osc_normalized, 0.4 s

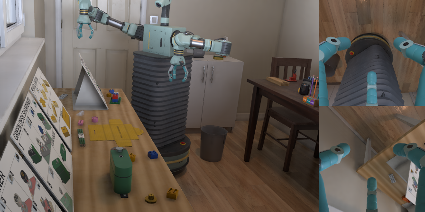R 502 -331 337, 0 0 -100, 26 96 0, 76, tips 0 -46 147, 39 23 147, -40 23 146. L 332 396 155, 0 0 -100, 99 -11 0, 76, tips 0 46 147, 39 -23 147, -40 -23 146. Base. Camera 1984 1680 598, -73 -62 -29, -66 74 7

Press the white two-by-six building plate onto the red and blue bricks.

[-0.006, -0.003, 0.002, 0.000, 0.000, 0.000, -0.07, 0.000, 0.000, 0.000, 0.000, 0.000, 0.000, 0.000, 0.000, 0.000, -0.005, -0.002, 0.003, 0.000, 0.000, 0.000, -0.08, 0.000, 0.000, 0.000, 0.000, 0.000, 0.000, 0.000, 0.000, 0.000, 0.020, -0.228, 0.180]
